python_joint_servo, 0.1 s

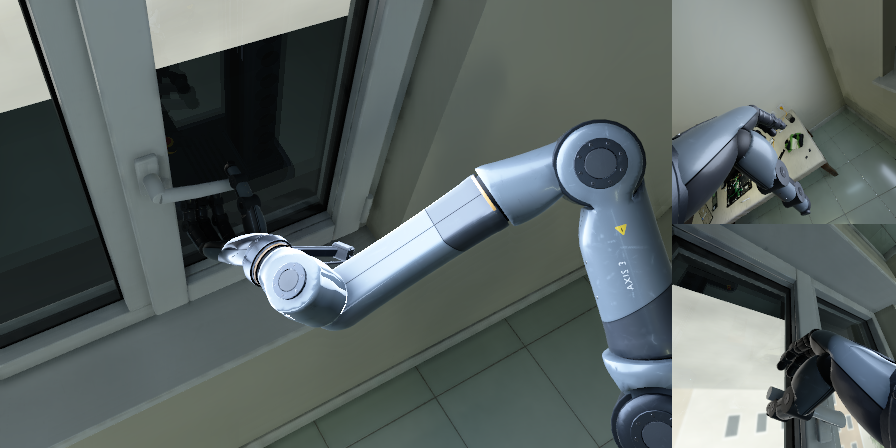R joints 37 126 -71 114 31 -65 -29, 370 -739 1365, -10 -97 20, 45 -23 -86, 45, tips 14 8 124, 26 70 125, 6 70 125, -15 70 121. L joints 131 45 -71 88 98 -98 74, 497 -40 1618, 0 -1 -100, -100 0 0, 96, tips 17 13 122, 29 -106 124, 6 -107 125, -18 -107 121. Torso joints 876. Camera 570 -254 2085, -36 -42 -83, -86 49 13
right.servo_j([0.643, 2.199, -1.245, 1.997, 0.544, -1.131, -0.505])
right.gripper.move(0.045)
right.move_thumb(0.014, 0.008, 0.124)
right.move_index(0.026, 0.070, 0.125)
right.move_middle(0.006, 0.070, 0.125)
right.move_ring(-0.015, 0.070, 0.121)
left.servo_j([2.283, 0.783, -1.245, 1.541, 1.717, -1.707, 1.283])
left.gripper.move(0.096)
left.move_thumb(0.017, 0.013, 0.122)
left.move_index(0.029, -0.106, 0.124)
left.move_middle(0.006, -0.107, 0.125)
left.move_ring(-0.018, -0.107, 0.121)
torso.move(0.876)

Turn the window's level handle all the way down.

right.servo_j([0.643, 2.140, -1.286, 1.924, 0.477, -1.007, -0.334])
right.gripper.move(0.001)
right.move_thumb(0.021, 0.053, 0.115)
right.move_ring(-0.015, 0.071, 0.121)
left.servo_j([2.284, 0.781, -1.245, 1.541, 1.717, -1.708, 1.285])
torso.move(0.875)
